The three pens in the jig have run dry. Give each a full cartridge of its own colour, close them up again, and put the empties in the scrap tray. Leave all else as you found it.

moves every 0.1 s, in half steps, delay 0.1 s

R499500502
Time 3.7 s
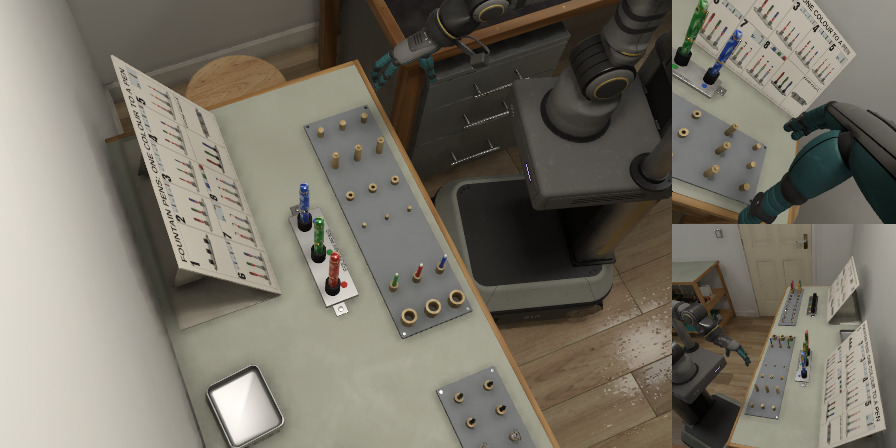C564 R542766453501600501401501488081t513490603i518589604m503589605e643720478

B503503504
B510512514
B519525527
B527536539
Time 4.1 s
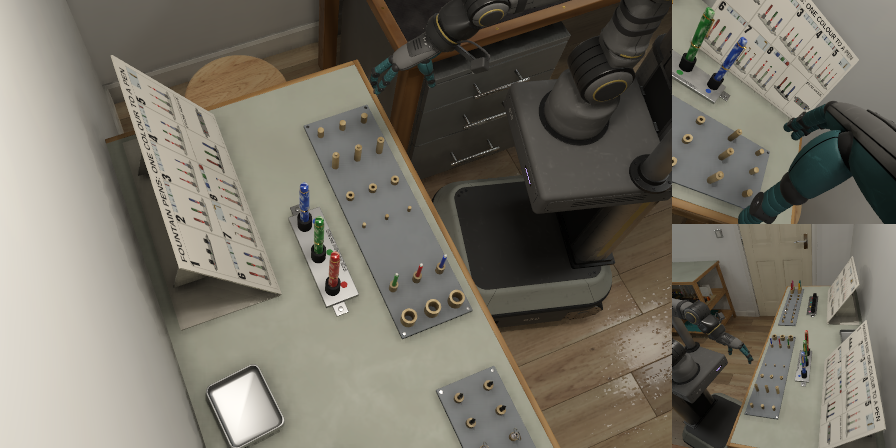C564 R541766447500600501401500486081t513490603i518589604m503589605e642720476

B532544548
B535548553
B535548554
B533544550
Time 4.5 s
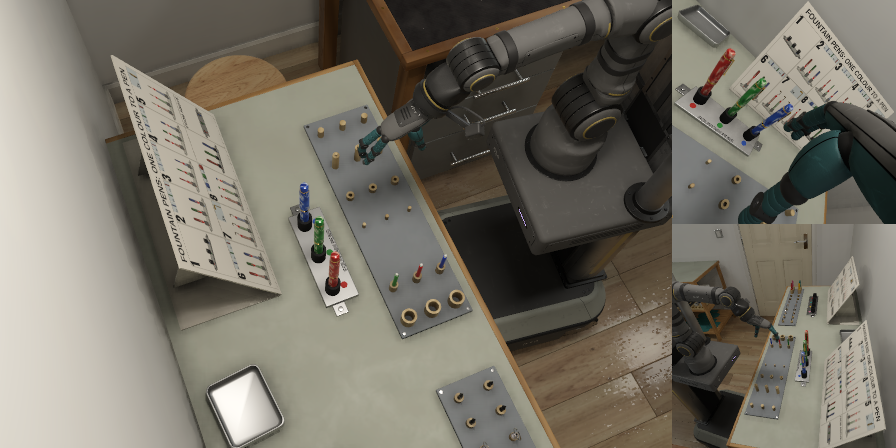C564 R535767411500600501404501472081t513490603i518589604m503589605e632720455

B527537541
B520527530
R501498504 B511514516
hold
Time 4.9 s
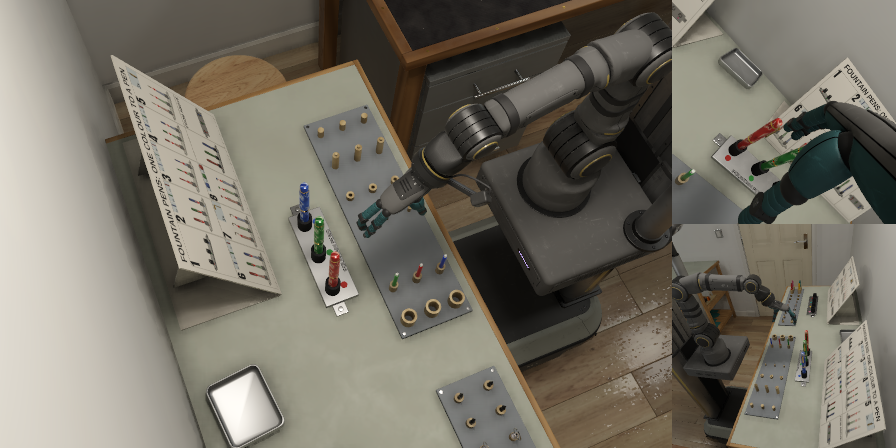C564 R535767382500600502408501462081t513490603i518589604m503589605e626720436

hold
hold
hold
hold
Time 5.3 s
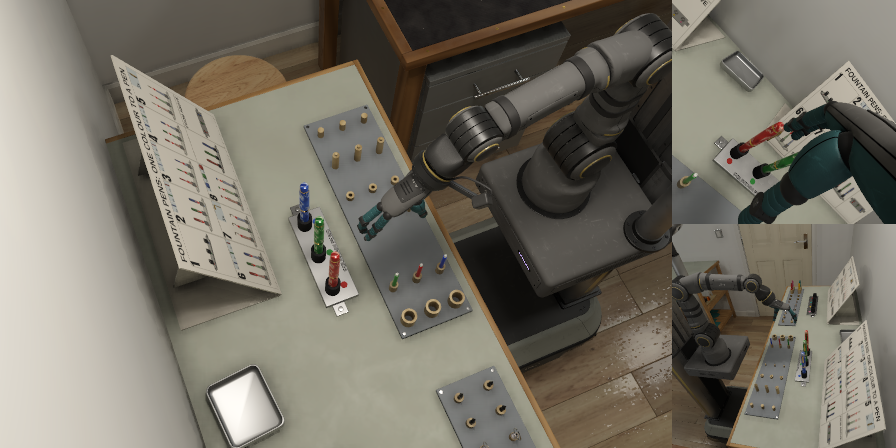C564 R535766382500600501408501461081t513490603i518589604m503589605e626720434

hold
hold
R498512501e500512500
R498528501e500528500
R498548501e500544500
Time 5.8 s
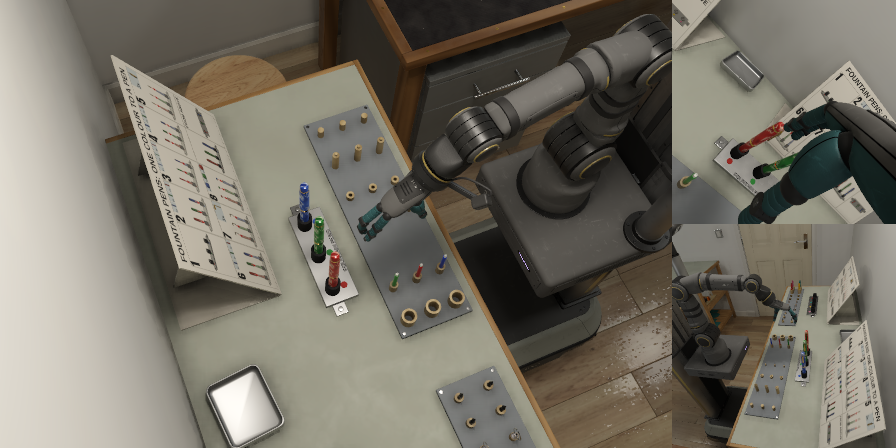C564 R535767382500600501408501461081t513490603i518589604m503589605e626720434

R500558500e500554500
R500560500e500558500
R500550500e500556500
hold
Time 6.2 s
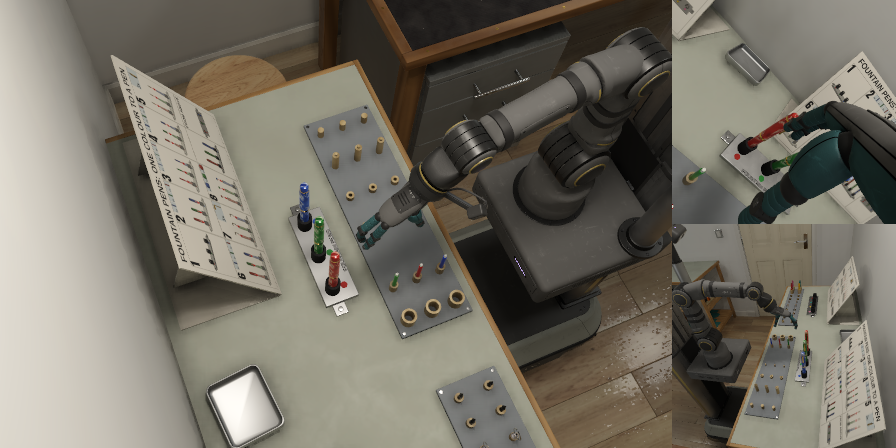C564 R535776382500600501408501461081t513490603i518589604m503589605e626727434

R498514501
hold
hold
hold
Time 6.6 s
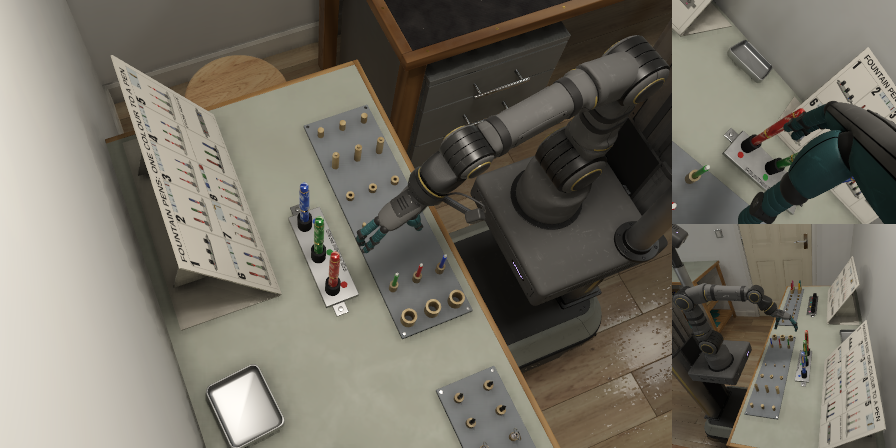C564 R535779382500600501408501461081t513490603i518589604m503589605e626732434

hold
R489494496t500502501i500498501m500498500
R478486491t500507501i500493501m500492500
R463474484t500511501i500489501m500488500
R451466481t500513500i500488500m500488500
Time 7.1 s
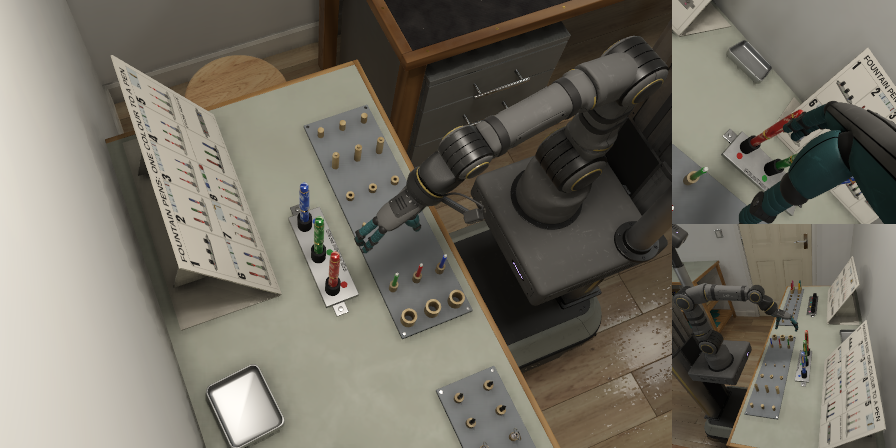C564 R534778382500600501408501461081t513492604i518586605m503587605e624732434

R442468478t500512500i500489500m500488500
R434476476t500505500i500497500m500498500
R432488475t501524497i500484499m500490499
R433496473t500502500i500497500m500497500
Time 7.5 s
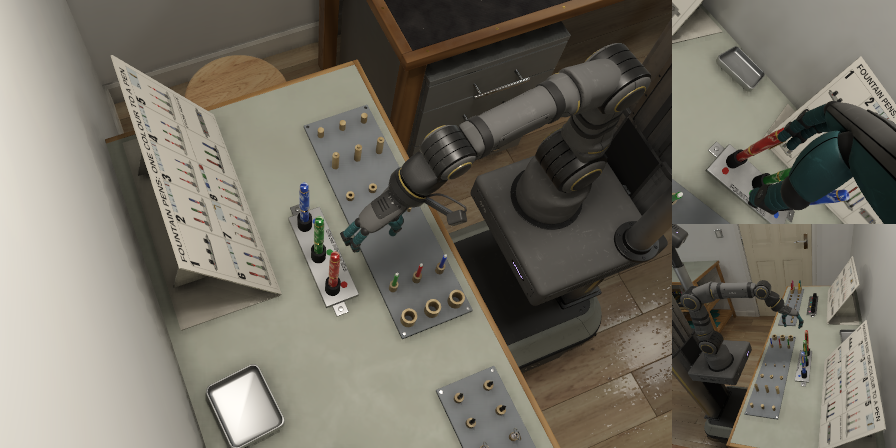C564 R526773379501600501408501461054t513506605i518573606m503573605e616732430

R441502476t501518497i500488499m500492499
R450504480t500491500i500505500m500501500
R460504486
R469502491t499489501
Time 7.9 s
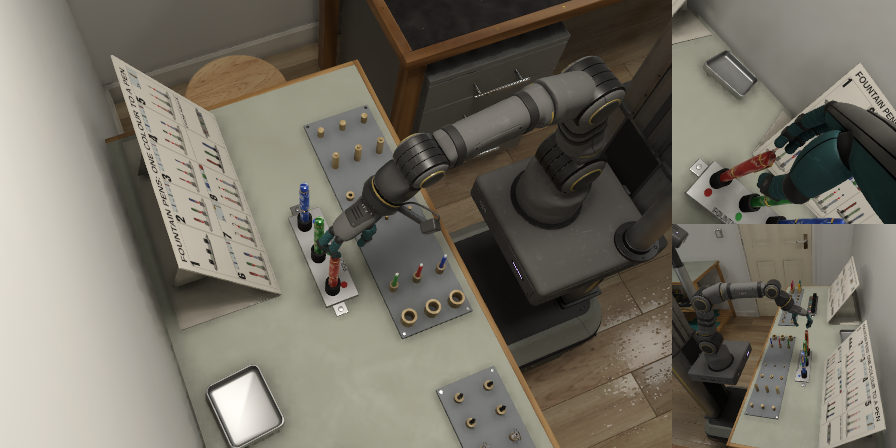C564 R516773375501600501408501462033t513520603i518563605m504567605e607734425

R481500494
hold
hold
R498500499500498500500
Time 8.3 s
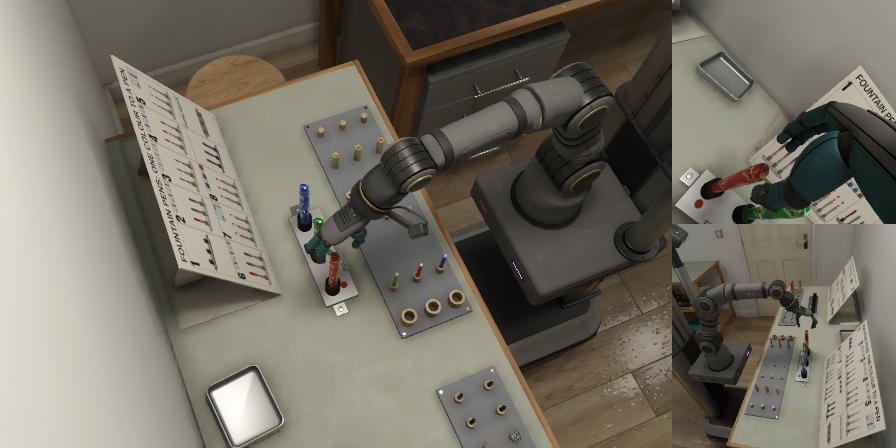C564 R513773373500600501408501461048t513509604i518569605m503569605e603736423

hold
hold
hold
R499508502t500504500i500497500m500497500
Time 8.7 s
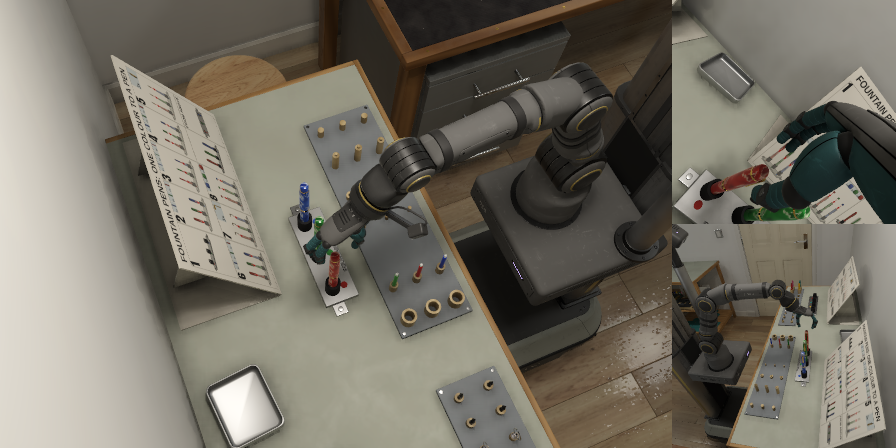C564 R513773373500600501408501461048t513508604i518570605m503569605e603736423

R499518502t500506500i500495500m500495500
R499532502i500495500
R498544501t500505500m500499500
R497552503t502522495i500486497m500493498
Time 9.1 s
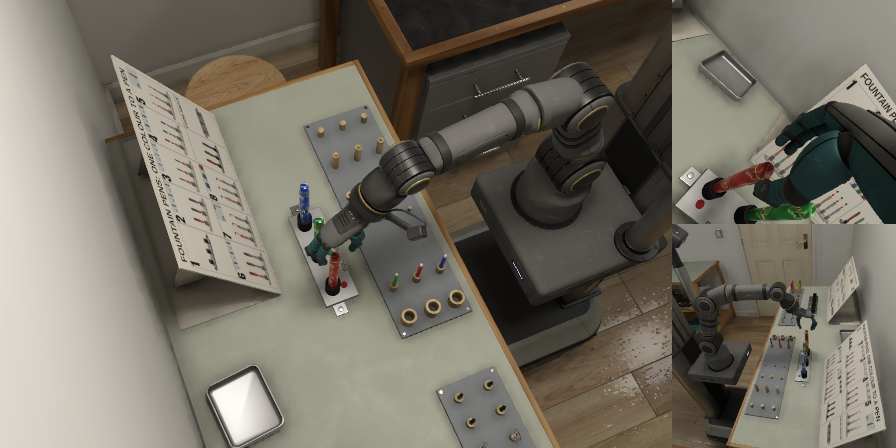C564 R513776373500600501408501461039t513514604i518565605m503565605e604736423

R497554503t500503500i500497500m500499500
R499548504t500496501i500502501m500499501
R501540502i500506501
R501530502
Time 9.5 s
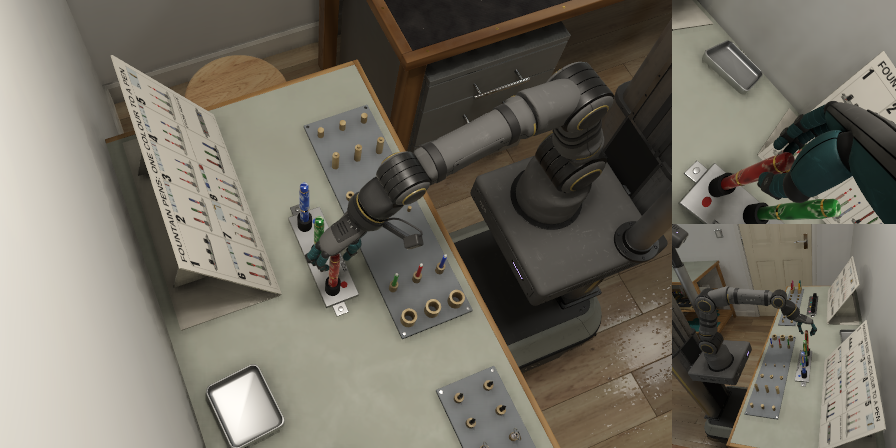C564 R512785373500600501408501461031t513519604i518561605m503563605e604735424

R499522502
R498514501
hold
hold
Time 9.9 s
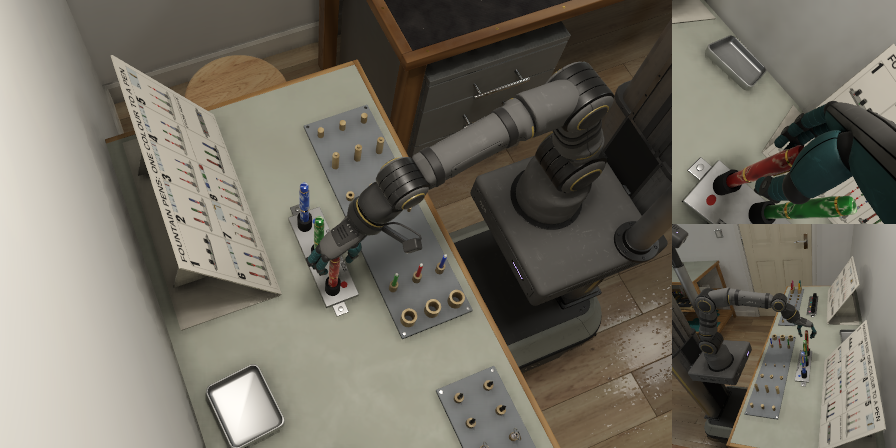C564 R512788374500600501408501461035t513516605i518563605m503563605e604735424

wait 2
Rt500507500i500496500m500495500
hold
Rt500507499i500496500m500494499
Rt500506499i500496500m500494499
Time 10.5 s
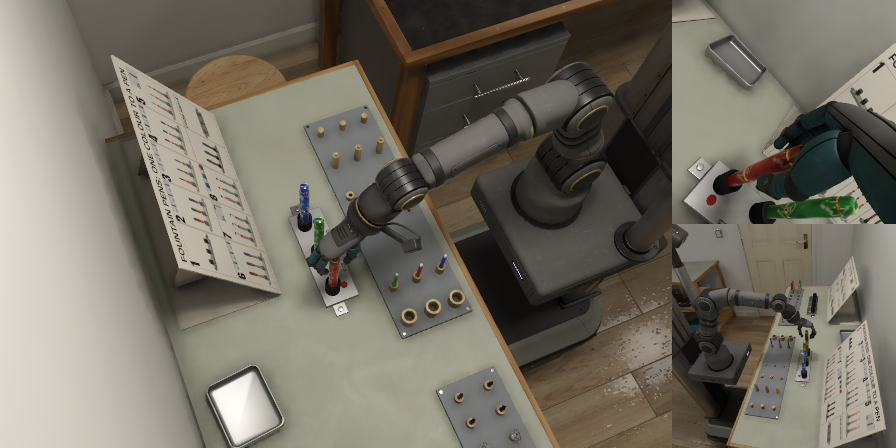C564 R512788374500600501408501461027t513520605i518560605m503559605e604736424

Ri500496500m500495500
Rt500503500i500496500m500496500
Rt500502500i500496500m500496500
Rt500503500i500496500m500498500
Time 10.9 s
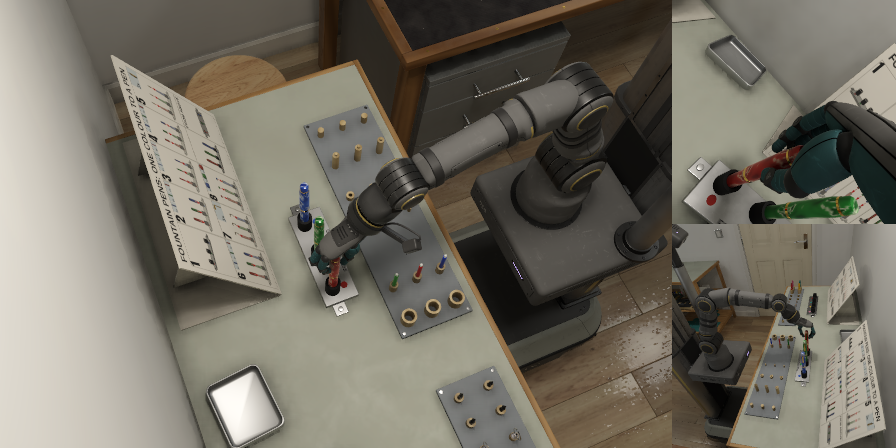C564 R512788374500600501408501461016t513526604i518556605m504554605e604736424

Rt500501500i500496500m500501500
Rt500498500i500495500m500501500
Rt500504499i500498499m500498499
Rt501515495i499491497m500494498
